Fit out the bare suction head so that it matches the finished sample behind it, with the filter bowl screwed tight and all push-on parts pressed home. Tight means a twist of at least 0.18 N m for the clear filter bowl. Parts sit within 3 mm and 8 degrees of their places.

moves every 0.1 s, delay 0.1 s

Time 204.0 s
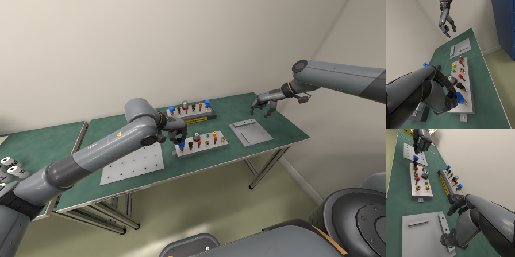C545 R581599378496600502412496548029t517515623i526577625m506544575r487540567e614530283 L490604341503600501432503427002t516468623i524444625m506456564r487458557e403584277 E486545

L548496516501485500500
L540510513501486500500
L531523510501487500500
L521526507501491500500
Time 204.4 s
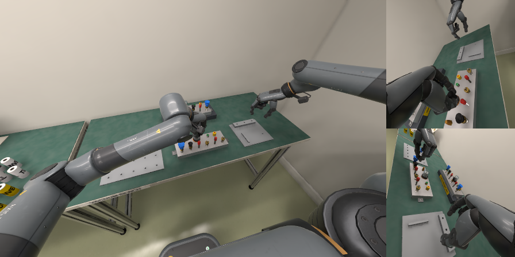C545 R581599377496600502412496548029t517515623i526577625m506544575r487540567e614530283 L509605348503600502448503415002t516468623i524444625m506456564r487458557e418585286 E486545

L514521505501496500500
L507512502
L503504501500499500500
hold
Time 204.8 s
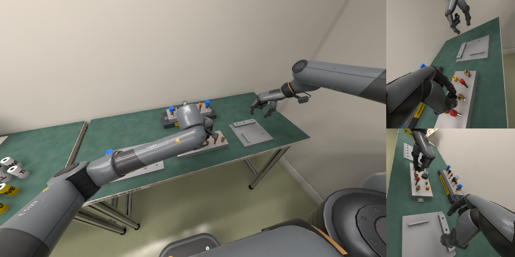C545 R581599377496600502412496548029t517515623i526577625m506544575r487540567e614530283 L514612349503600503453504412002t516468623i524444625m506456564r487458557e423587287 E486545

hold
L500500500501500500500
L501502500502500501500
L503504500504500503500
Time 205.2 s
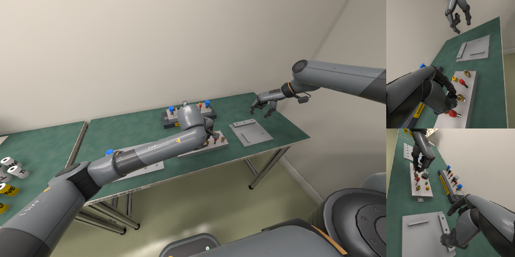C545 R581599377496600502412496548029t517515623i526577625m506544575r487540567e614530283 L515612350503600503454504412002t516468623i524444625m506456564r487458557e423587287 E486545

L504504500505500504500
L505504501505500504500
L505505501504500503500
L503505500503500502500
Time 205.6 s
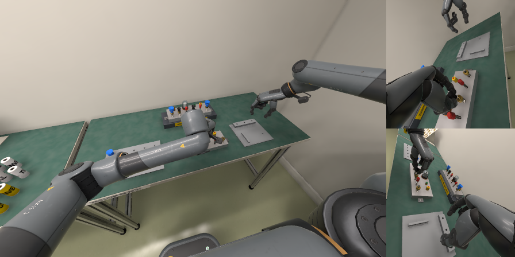C545 R581599378496600502412496548029t517515623i526577625m506544575r487540567e614530283 L516614350497599510453507412002t516468623i524444625m506456564r487458557e425587287 E486545

L501506499
L500505500
L500503500t504492498i499508497m500499499r500499499
Lt504495499i500505499r500499500
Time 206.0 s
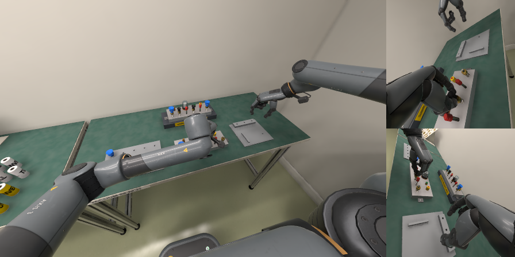C545 R581599378496600502412496548029t517515623i526577625m506544575r487540567e614530283 L517616350496599512453509412002t516468623i524444625m506456564r487458557e425588287 E486545

Lt503496499i499504499m500500502r500500502
Lt502495499m500501503r500501503
Lt501497499i500503499m500501502r500501501
L500501500t500499500i500501500m500499498r500500498
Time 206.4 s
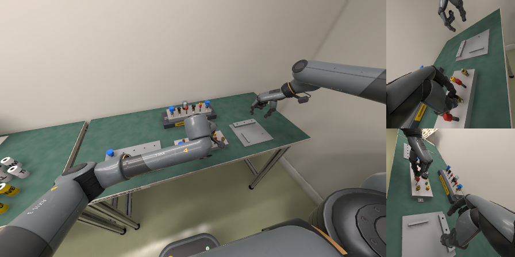C545 R581599378496600502412496548029t517515623i526577625m506544575r487540567e614530283 L517616350496599512453509412003t517469624i524443625m506456566r487458559e425588287 E486545

L500502500t500501500i500499500r500499498
Lt500501500i500499500
L500501500t500502500i500498500
Lt500502500i500497500
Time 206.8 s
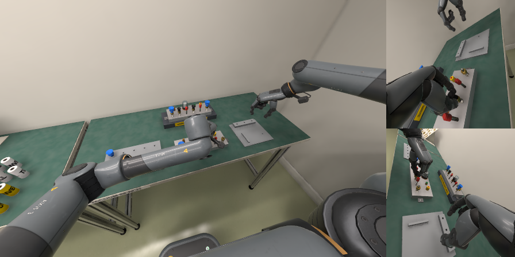C545 R581599378496600502412496548029t517515623i526577625m506544575r487540567e614530283 L517617350496599512453509412006t517470624i524442625m506454563r486457557e425588287 E486545

Lt500507500i501491500m500501503r500501503
L500499500t500508500i501489500m500500506r500502506
L500498500t500505500m500500506r500503507
Lm500500506r500501506
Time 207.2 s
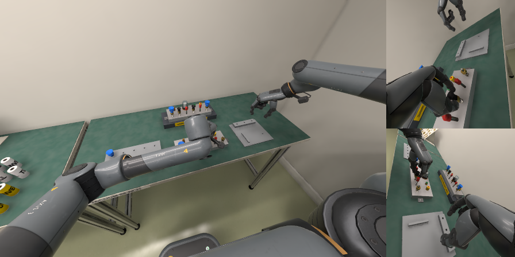C545 R581599378496600502412496548029t517515623i526577625m506544575r487540567e614530283 L517617350496599512453509412017t517477624i525433625m506455567r487459561e425588287 E486545

Lm500501505r500500504
Lm500501504
Lm500501503r500500502
hold
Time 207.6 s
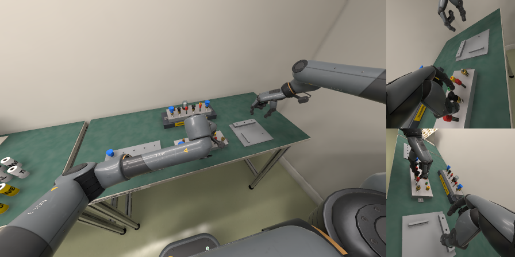C545 R581599378496600502412496548029t517515623i526577625m506544575r487540567e614530283 L517616350496599512453509412018t517478624i526430625m506456574r487460567e425588287 E486545

hold
L499499499t500495500i500507500m500500501
L498499499t500494500
Li500507500
Lt500495500i500508499
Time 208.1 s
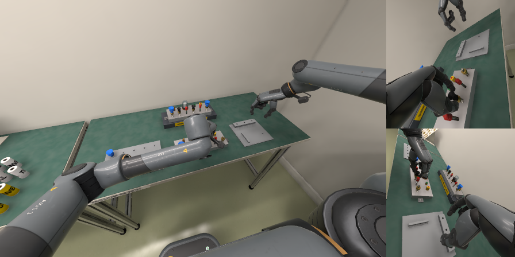C545 R581599378496600502412496548029t517515623i526577625m506544575r487540567e614530283 L517616350496599512453509412010t517473624i525436626m506456575r487460567e425588287 E486545

Lt500496500i500507499
Lt500496500i500507500
Lt500495500i500505500
Lt500497499i500503499
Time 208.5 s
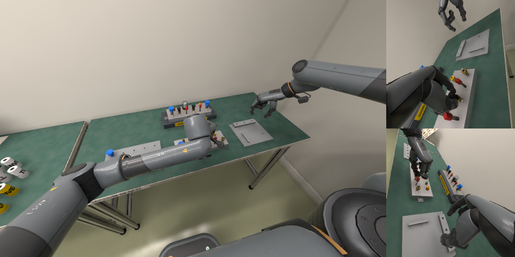C545 R581599377496600502412496548029t517515623i526577625m506544575r487540567e614530283 L517616350496599512453509412004t517470624i524442626m506456575r487460567e425588287 E486545

Lt501494498i500506497m500500497r500500497
Lt501494498
Lt501491498i499509497m500500497r500500497
Lm500500497r500500497
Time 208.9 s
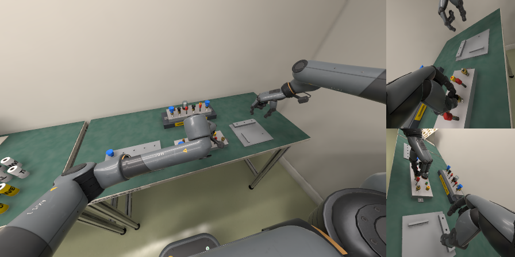C545 R581599377496600502412496548029t517515623i526577625m506544575r487540567e614530283 L517616350496599512453509412002t516468623i524443625m506456572r487460564e425588287 E486545

Lt501490498i499510497m500500497r500500497
L499502500t503486496i499514495m500500497
L499504500t503487496i499513495m500500497r500500497
L500506500t503491497i499510496m500500497
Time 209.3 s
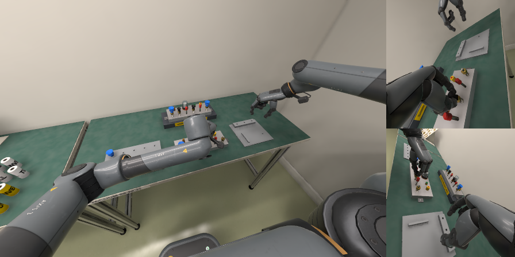C545 R581599378496600502412496548029t517515623i526577625m506544575r487540567e614530283 L516617350496599512453509412001t516467623i524444625m506456569r487460561e425589287 E486545

L500507500t503490497i499511496m500500497r500499497
L499508500t504488497i499513495m500500497
Lt504485496i499514494m500500497r500499498
L499503500t504484495i498517493m500499498r500499498
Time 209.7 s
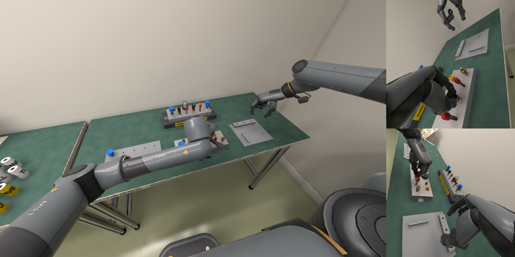C545 R581599378496600502412496548029t517515623i526577625m506544575r487540567e614530284 L517618350496599512453509412000t515467623i524444625m506456565r487459558e425589287 E486545

L499500501t504482495i498519492
L499498501t505481494i498521491r500499499
hold
hold
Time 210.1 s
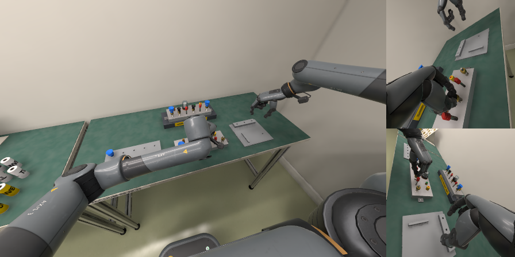C545 R581599377496600502412496548029t517515623i526577625m506544575r487540567e614530283 L517617350496599512453509412001t515467623i524444625m506455564r486457556e425589286 E486545

L499499500500498500500t504484495i498516493
L499499500500496500500t502494499i500506498
Lt500501500i500499500
Lt500501500i500499500
Lt500502500i500498500
